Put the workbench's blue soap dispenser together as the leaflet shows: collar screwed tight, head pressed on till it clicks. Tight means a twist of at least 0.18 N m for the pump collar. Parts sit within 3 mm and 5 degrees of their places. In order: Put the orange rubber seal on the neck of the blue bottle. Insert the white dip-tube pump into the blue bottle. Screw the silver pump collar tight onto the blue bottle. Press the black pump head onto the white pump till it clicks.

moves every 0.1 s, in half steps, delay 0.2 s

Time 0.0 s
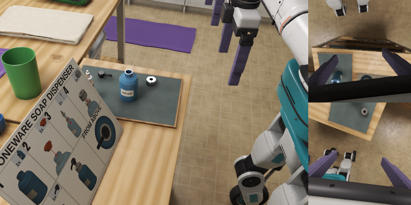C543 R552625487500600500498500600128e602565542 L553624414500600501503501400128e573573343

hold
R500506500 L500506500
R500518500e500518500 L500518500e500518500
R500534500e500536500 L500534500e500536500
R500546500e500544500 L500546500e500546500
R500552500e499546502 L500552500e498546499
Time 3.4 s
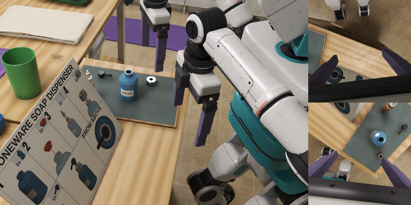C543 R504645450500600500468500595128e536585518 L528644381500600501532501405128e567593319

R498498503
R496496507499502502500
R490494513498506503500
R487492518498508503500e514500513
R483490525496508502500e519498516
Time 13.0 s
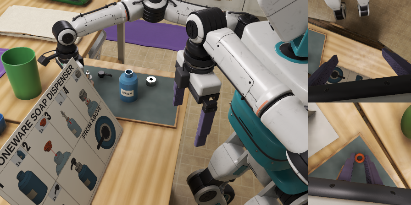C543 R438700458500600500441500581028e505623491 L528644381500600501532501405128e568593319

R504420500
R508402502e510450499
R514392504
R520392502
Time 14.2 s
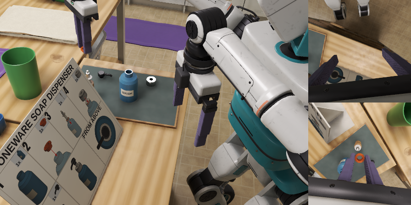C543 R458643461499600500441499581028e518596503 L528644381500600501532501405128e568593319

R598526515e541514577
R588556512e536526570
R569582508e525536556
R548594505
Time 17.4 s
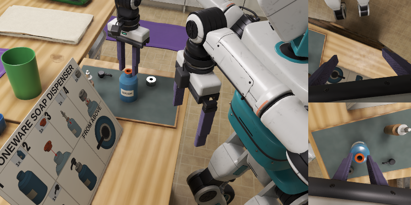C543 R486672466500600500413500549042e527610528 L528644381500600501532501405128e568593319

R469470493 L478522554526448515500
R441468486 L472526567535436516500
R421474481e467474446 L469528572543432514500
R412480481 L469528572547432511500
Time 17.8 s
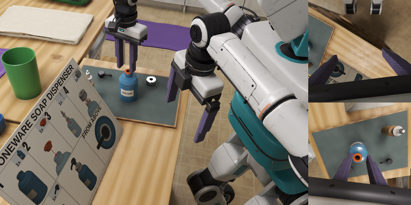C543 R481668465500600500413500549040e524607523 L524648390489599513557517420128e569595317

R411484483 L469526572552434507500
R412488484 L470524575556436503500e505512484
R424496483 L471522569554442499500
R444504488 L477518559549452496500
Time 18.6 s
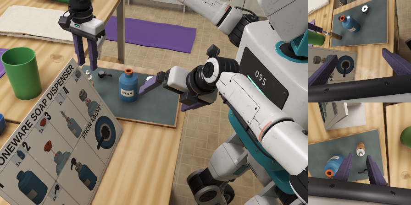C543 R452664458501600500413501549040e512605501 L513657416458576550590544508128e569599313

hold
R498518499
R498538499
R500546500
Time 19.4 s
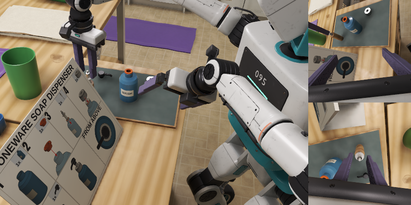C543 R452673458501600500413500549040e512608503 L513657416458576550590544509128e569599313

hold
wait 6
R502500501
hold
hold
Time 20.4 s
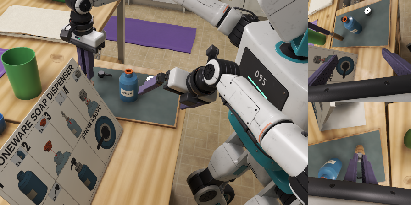C543 R452674458500600500413500549012e512609503 L513657416458576550589544509128e569599313

R500482500 L493508517510492499496
R500462500 L484514535520482498492
R500440500 L483518545525478496500
R500428500 L483518548528480496488
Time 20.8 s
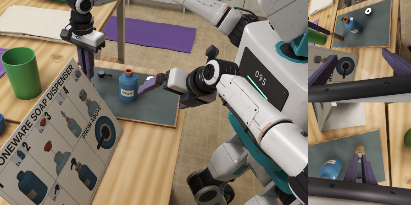C543 R452671458500600500413500549012e512607503 L512658419456573552589543515128e567600314

R500418500e508466479 L483518548529480494500e470528520
R504416500e510464478 L481518549530480492496e466540519
R519426504e514468496 L482518550532480493500e465560517
R537440508e522474518 L482518550532482493495
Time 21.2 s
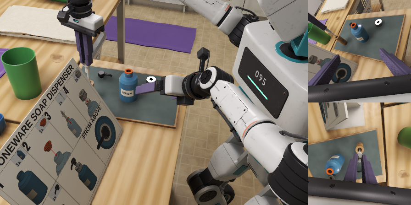C543 R452655458500600500413500549012e513601499 L507662429450564559587534536110e560606319

R559454514 L482518550533482491500
R574466516500500500500 L480520551533482491494
R580474517 L475530555532484493500
R580480517e537496556 L470540559530486492500e477614540
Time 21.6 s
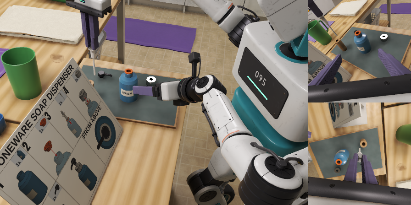C543 R464642461499600500413499549012e519596507 L503667441445551566581515556099e552625323

R578488518e535498551 L468552555525490494500e485602545
R574494516e532504544 L469560549515494497500e493586544
R558502511 L475556539
R540508507 L480544526
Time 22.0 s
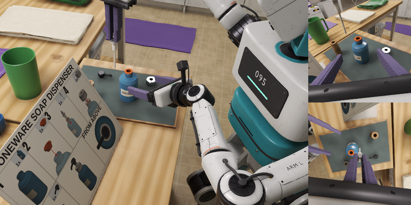C543 R479639464499600500413499549012e527596519 L497676452442542570577501564099e548646332

R520508505 L488526512500500500500
hold
hold
hold
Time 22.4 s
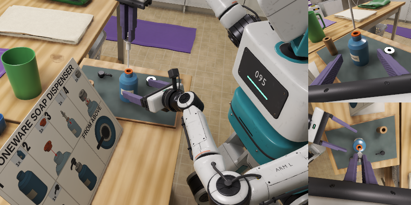C543 R486640466500600500413500549012e529598522 L493684457442541570577500564099e548652336

R501522498
R499548497
R498568499
R499576502
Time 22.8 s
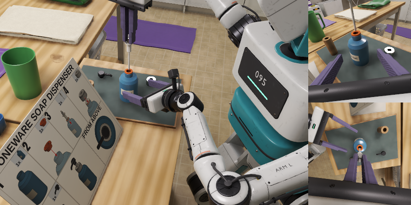C543 R486645465500600500413500549012e528600523 L493684457442541570577500564099e548652336

R500570500e503520515
R500554500e501514510
R500528500
hold
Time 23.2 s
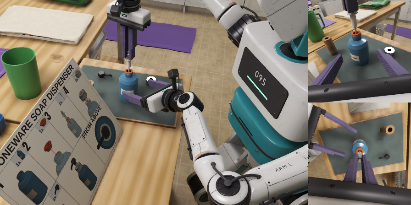C543 R486660466500600500413500549012e528605526 L493684457442541570577500564099e548652336

hold
hold
hold
R500504500500484500500
R498510499500468500500
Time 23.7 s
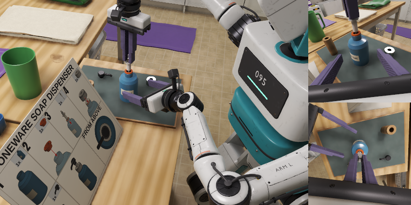C543 R486661466500600500413500549012e528606527 L493684457442541570577500564099e548652336

R498510499500462500500
R500508500500462500500
R502506501500462500500
R500506500500462500500
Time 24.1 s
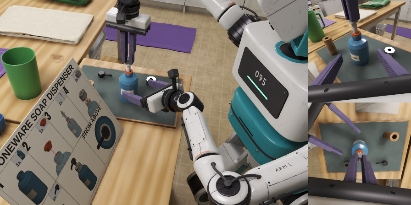C543 R486663465500600500403500525012e527607527 L493684457442541570577500564099e548652336

R500506500500462500500e500500500
R500506500500464500500
R501502498500478500500
hold
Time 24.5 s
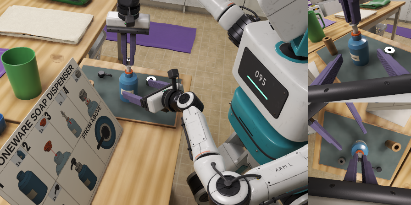C543 R486664465500600500400500497012e527608527 L493684457442541570577500564099e548652336

hold
hold
R500520500
R500536500
R499530502
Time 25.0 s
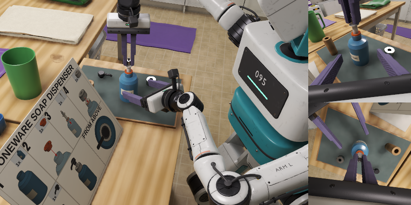C543 R486664465500600500400500494012e527609527 L493684457442541570577500564099e548652336

R500516500500500500540
R500506500499500502540
R500504500500500500540
R500502500500500500540
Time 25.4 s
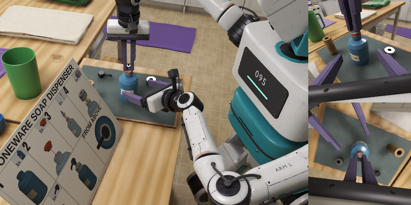C543 R486670465500600500400500494012e527611528 L493684457442541570577500564099e548652336

R500500500500500500525
hold
hold
hold
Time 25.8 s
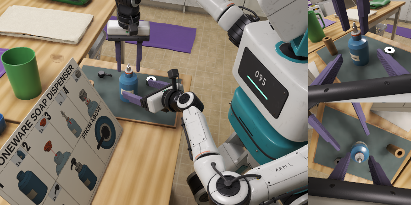C543 R486670465500600500400500494056e527611528 L493684457442541570577500564099e548652336

hold
R500476500500496500500
R503450502500492500500
R514436513500480500500e514480504
R526440527500468500500
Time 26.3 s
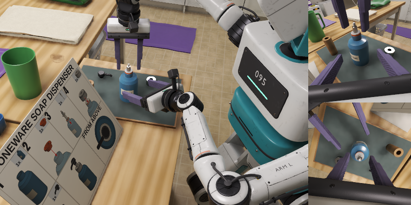C543 R486665466500600500400500491056e527609528 L493684457442541570577500564099e548652336

R542474543500462500500
R555516553500462500500
R555546553501462498500
R549560547501462498500
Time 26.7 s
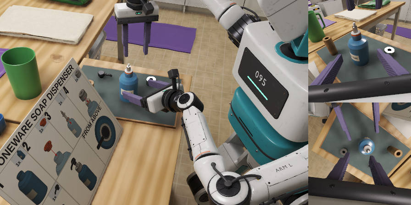C543 R494659474499600499406499465056e534613535 L493684457442541570577500564099e548652336

R540570539501462498500
R534578534501462498500
R526582527500462500500
R521582519500462500500
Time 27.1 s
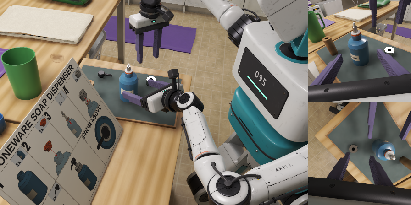C543 R503674483500600500420500440056e544625544 L493684457442541570577500564099e548652336

R514572513500468500500
R506558506500476500500
R502532501500488500500
hold
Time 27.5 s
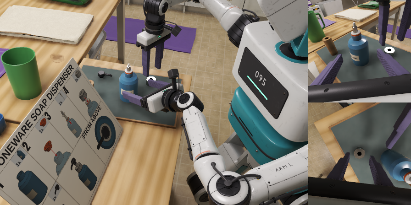C543 R506690486500600500437500422056e550632547 L493684457442541570577500564099e548652336

hold
R500498500500500500500
R500502500
R498512499
R498524499
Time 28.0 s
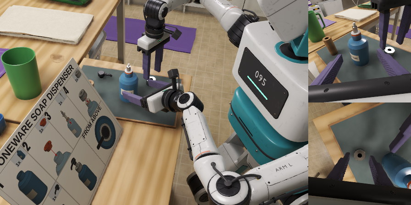C543 R507692486500600500438500421056e550632547 L493684457442541570577500564099e548652336

R498532499
R500534500
R500532500
R500526500500500500460
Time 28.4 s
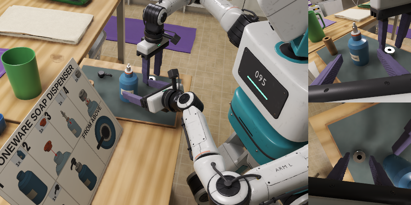C543 R506698486500600500438500421056e550633547 L493684457442541570577500564099e548652336

R500516500500500500460
R498508499502500501460
hold
R500500500500500500500
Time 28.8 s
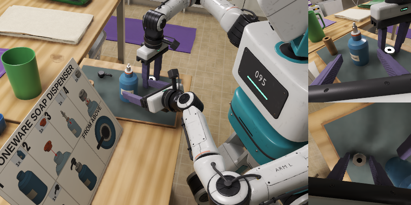C543 R506702486500600500438500421056e549633547 L493684457442541570577500564099e548652336

R502500501498500499463
hold
hold
hold
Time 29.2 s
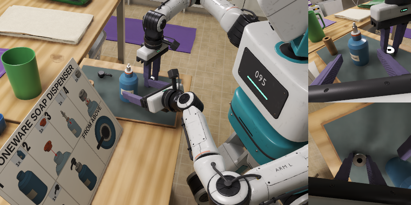C543 R506702486501600500438500421037e550633547 L493684457442541570577500564099e548652336

R500478500502492501500 L486508515
R498452499502484501500 L476518530
R497430498500476500500 L470524540e490510545
R496416495498468499500 L466526543e490508550
R491410492500464500500 L467522541e492508549
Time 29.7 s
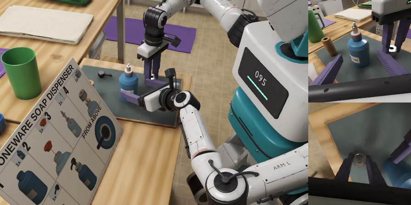C543 R506695486500600500445500417037e549632547 L490686461442541570577500564099e546653342

R486410487500464500500 L474518533500500500460e495508541
R481412482501466498500e466450478 L484510519500500500460e499504522
R475416476501466498500 L495504504500498500460e500504507
R465422465500464500500
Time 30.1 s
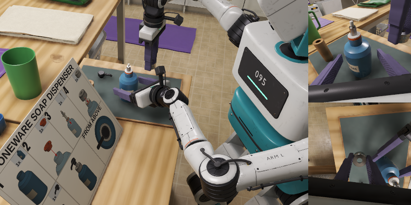C543 R504675484500600500469500405037e543625544 L483691469442541570577500564099e545654351

R456438456500464500500 L500500500502500501460
R445462447500464500500 L500500500500500500460
R439482441499466502500 L500500500500500500490
R450502450499472502500 L500500500500500500490
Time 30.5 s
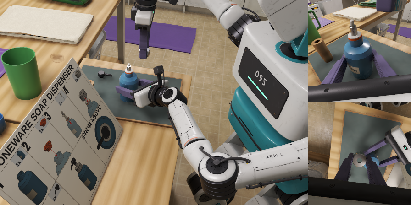C543 R496660475501600500495500400037e533613534 L483691469441541570577500564067e545655351

R465512465499480502500e476484470 L500500500500500500490
R481512482499490502500
hold
hold
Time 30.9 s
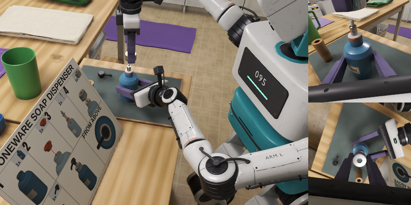C543 R486660466501600500514500401037e527608526 L483691469441541570577500564067e545655351

hold
hold
hold
R499512502500496500500
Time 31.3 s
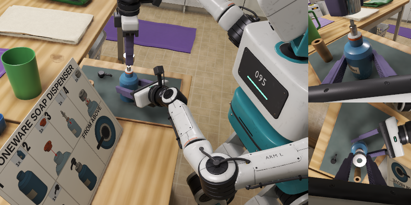C543 R486661466500600500514500401037e527609527 L483691469441541570576500564067e545655351

R497524501500492500500
R497530501500490500500
R498532499500490500500
R500530500500492500500
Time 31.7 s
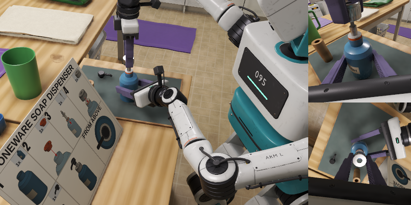C543 R486665466500600500519500402037e527610527 L483691469441541570576500564067e545655351

R502526501500494500500
R500516500
hold
hold
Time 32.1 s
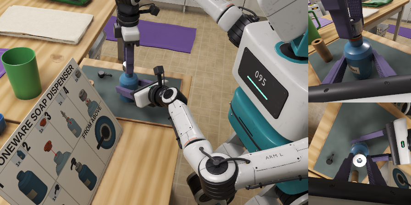C543 R486670466500600500524500403037e526613528 L483691469441541570576500564067e545655351

hold
R500502500500484500500
R500504500500468500500
R500506500500462500500
R500506500500462500500e502498501
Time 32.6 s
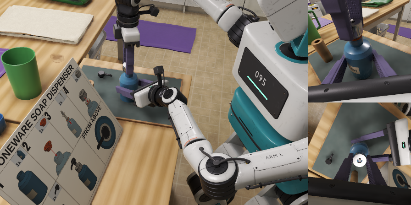C543 R486671466500600500532500405037e526613528 L483691469441541570576500564067e545655351

R499506502500462500500
R497506501500462500500
R497506501499462502500
R497508501499464502500
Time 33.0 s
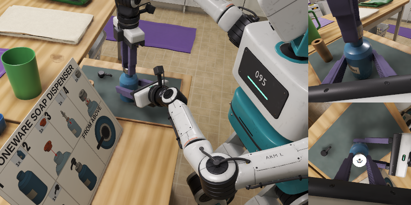C543 R486671466501600500557500418037e526613528 L483691469441541570576500564067e545655351

R497508501500478500500
hold
hold
R499502502501516503500
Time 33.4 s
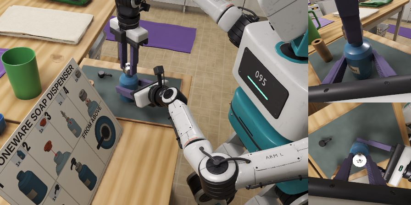C543 R486672466501600500573499432037e526614528 L483691469441541570576500564067e545655351

R497498501501532503500
R498494499500538500500
R498490499500536500500e503488499
R500492500500524500500
